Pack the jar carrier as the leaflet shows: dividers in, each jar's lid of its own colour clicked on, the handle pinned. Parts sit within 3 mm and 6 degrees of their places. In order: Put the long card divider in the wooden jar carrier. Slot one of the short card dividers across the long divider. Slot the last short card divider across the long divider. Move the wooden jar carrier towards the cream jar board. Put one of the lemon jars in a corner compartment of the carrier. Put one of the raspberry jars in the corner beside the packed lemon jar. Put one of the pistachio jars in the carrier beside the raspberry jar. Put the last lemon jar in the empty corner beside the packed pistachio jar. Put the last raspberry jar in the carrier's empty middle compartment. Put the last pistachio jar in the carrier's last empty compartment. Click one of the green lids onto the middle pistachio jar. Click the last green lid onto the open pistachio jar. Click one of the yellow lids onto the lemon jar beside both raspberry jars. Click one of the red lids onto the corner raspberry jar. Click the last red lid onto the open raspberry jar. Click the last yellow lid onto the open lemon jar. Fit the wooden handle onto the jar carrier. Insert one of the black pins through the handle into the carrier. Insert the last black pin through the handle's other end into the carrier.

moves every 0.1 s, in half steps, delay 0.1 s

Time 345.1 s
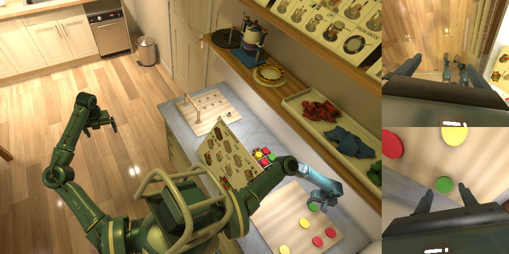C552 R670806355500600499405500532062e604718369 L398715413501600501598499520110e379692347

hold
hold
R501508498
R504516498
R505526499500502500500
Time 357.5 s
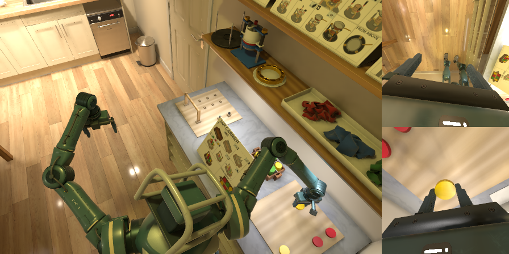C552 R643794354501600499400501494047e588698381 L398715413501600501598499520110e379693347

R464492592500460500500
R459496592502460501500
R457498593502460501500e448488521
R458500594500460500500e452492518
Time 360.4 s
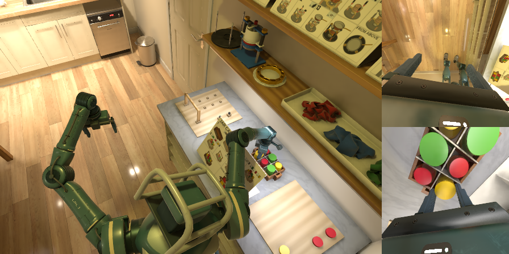C552 R609799433501600500468500405047e554707397 L398715413501600501598499520110e379693347

R499504502
R499500502
R499498502
hold
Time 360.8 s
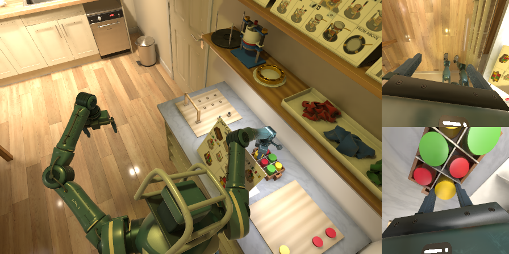C552 R609800433501600500468500405047e554707397 L398715413501600501598499520110e379693347

R499498502502500501500
hold
hold
R500498500500500500515
R500498500500500500509
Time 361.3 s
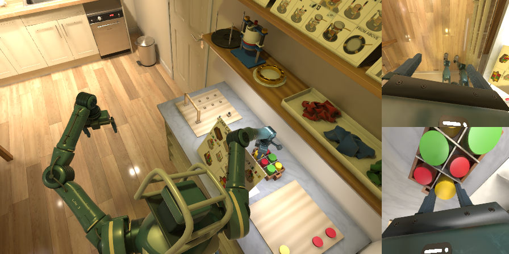C552 R609800433501600500468501405047e554707397 L398715413501600501598499520110e379693347

hold
hold
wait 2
R502490497
R505480487500500500506
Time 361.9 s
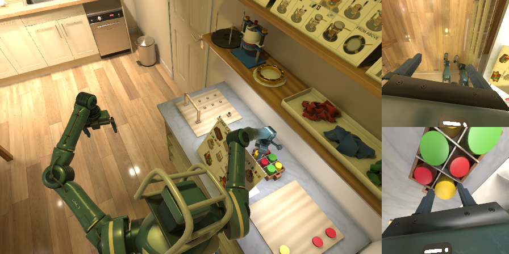C552 R609799433501600500468501405056e554706397 L398715413501600501598499520110e379693347

R515470467
R524470444
R535478421
R543490404
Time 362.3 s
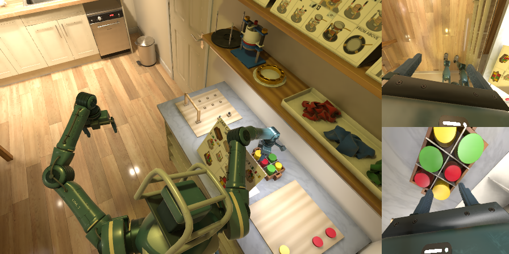C552 R613793425501600501468501405062e555698395 L398715413501600501598499520110e379693347

R546496399
R544498398
R542500397
R542502397e550474474
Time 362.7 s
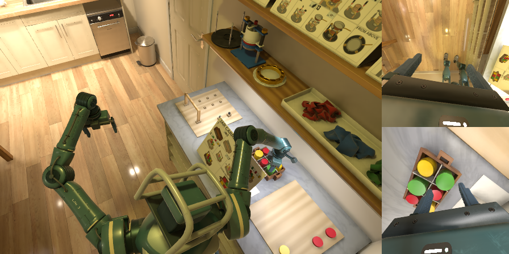C552 R622792404501600501468501405062e564692391 L398715413501600501598499520110e379693347

R544502398e557478471
R543502400e558484469
R546502399e559488467
R547504398e561492464
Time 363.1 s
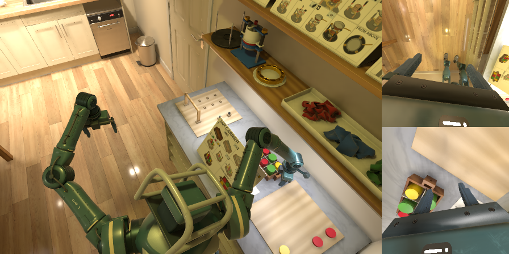C552 R631793382501600501468501405062e576688384 L398715413501600501598499520110e379693347

R547504398e563496461
R546504399e561502460
R547502398e557504459
R546500395498500499500e560508454
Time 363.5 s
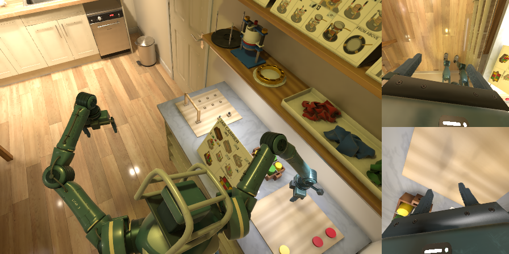C552 R641794361501600501468501405062e589688375 L398715413501600501598499520110e379693347

R546500395
R548498396
R547500398
R545504401
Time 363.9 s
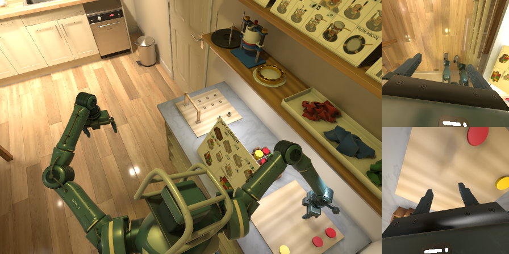C552 R650794341501600500468500405062e598690368 L398715413501600501598499520110e379693347

R543520404
R540534410
R532546422
R527548439
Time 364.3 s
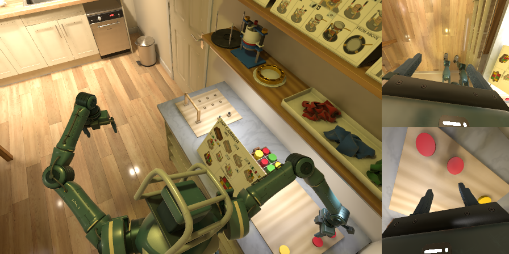C552 R659798319500600500468500405062e611701354 L398715413501600501598499520110e379693347

R518540462
R509526480
R504512493
hold
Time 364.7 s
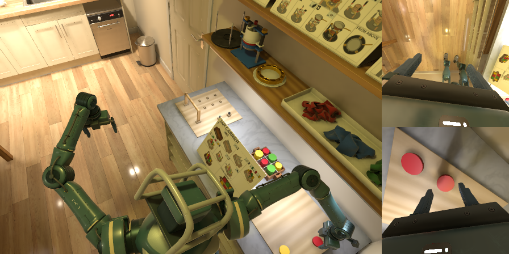C552 R663806312501600500468500405062e615706349 L398715413501600501598499520110e379693347

hold
hold
R500508500
R500518500
R500528500
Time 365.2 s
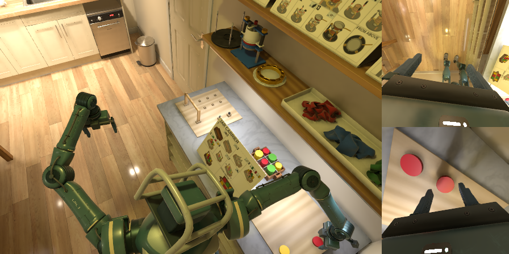C552 R663807312501600500468500405062e615707348 L398715413501600501598499520110e379693347

R500534500
R500530500
R500520500
hold
